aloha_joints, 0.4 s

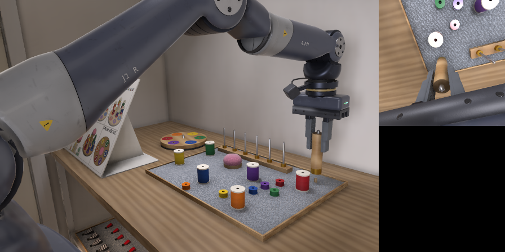R joints 11 68 30 0 81 -3, 706 -124 104, 0 0 -100, 14 99 0, 24. Torso joints 509. Base. Camera 29 -350 333, 70 67 -25, 68 -74 -5
[0.189, 1.193, 0.524, -0.002, 1.421, -0.050, 0.22, 0.509, 0.000, 0.000, 0.000]

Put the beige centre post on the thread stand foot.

[0.189, 1.128, 0.573, 0.000, 1.440, -0.270, 0.00, 0.509, 0.000, 0.000, 0.000]
